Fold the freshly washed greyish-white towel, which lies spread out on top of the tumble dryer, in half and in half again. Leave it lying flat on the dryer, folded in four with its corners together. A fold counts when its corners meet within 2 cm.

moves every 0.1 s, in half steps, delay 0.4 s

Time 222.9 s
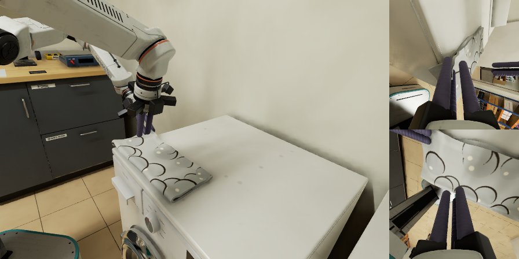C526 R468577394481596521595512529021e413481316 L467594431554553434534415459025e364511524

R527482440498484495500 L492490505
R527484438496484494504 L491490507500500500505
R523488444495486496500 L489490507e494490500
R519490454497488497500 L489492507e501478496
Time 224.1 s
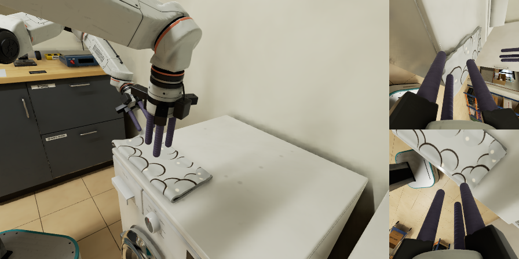C526 R486569358487599510582505557038e412483301 L463591435554553435534415459050e362500522

R527496433496484494504 L485496501502502501505e511472487
R526498435498484495500 L487496501504500501500
R526498437498484495503 L487498500503500503504e511474487
R524498441496484494500 L487498500e511476487
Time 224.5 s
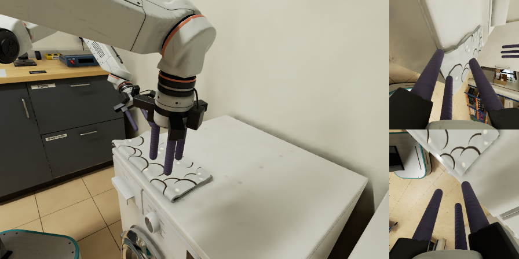C526 R493569343490599506573503568046e412485295 L461590435554554435535416458060e362495520

R521500444496486494500 L485498499502500501504e511480489
R520500448498486495500 L484498496502500501500
R519498449498488493505 L484500492502500501503e507492494
R517498453498488495500 L483502487
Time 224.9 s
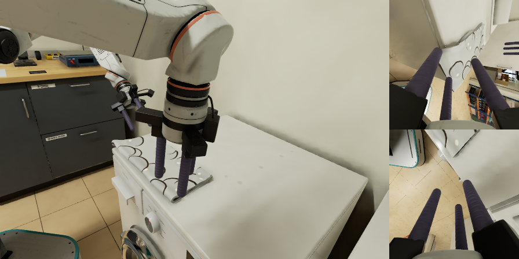C526 R499569330493600503564502577053e413488291 L459590436552556436536417457069e363489518

R517498455498490495500 L484502486501500503504
R514498463500492496500 L484502486e510498497
R511498466499492497500 L483504483502500501500
R505498474499494497500 L488502487e506504500
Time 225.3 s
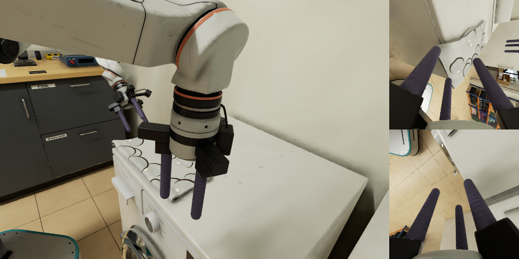C526 R504569319497600501556501583058e413491287 L456591434552557437536418456076e363487517

R500496489499498497505 L493500495502500501500
hold
R498498499500500500500
R498498499500500500497
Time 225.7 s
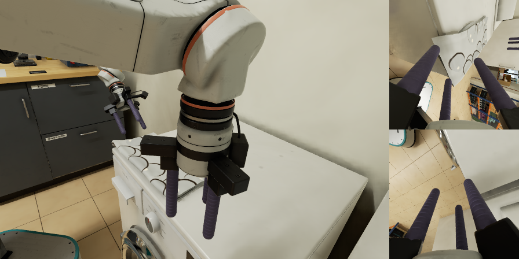C526 R507569311499600500551500586058e413492285 L453592432552558437537419455080e363488517

hold
R496498499
hold
hold
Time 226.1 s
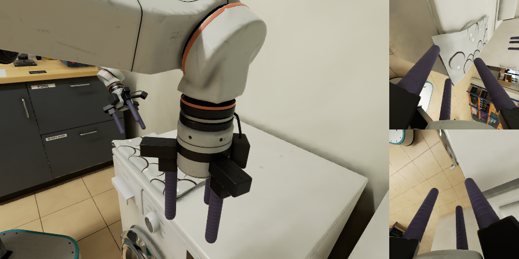C526 R507569311499600500551500586063e413492285 L453592432551559438538419455080e364487517

L498504495500500500503
L497510490499500497506
L497512490
L495512490500500500503
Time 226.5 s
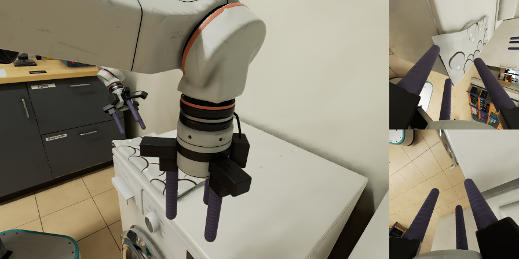C526 R507569312499600500551500586060e413492285 L453592432551559438538419455080e364487517

L497510486500500500500
L497510486500500500503
L495510485
L495510485499500497500
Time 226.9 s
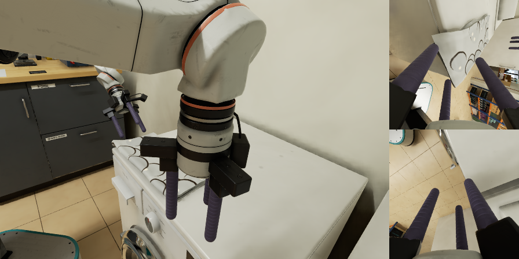C526 R507569312499600500551500586060e413492285 L453595430552558437537419455089e363494520

L498512482497500497500
L501512479497500497500
L502508477497500497500
L504504478497500497500
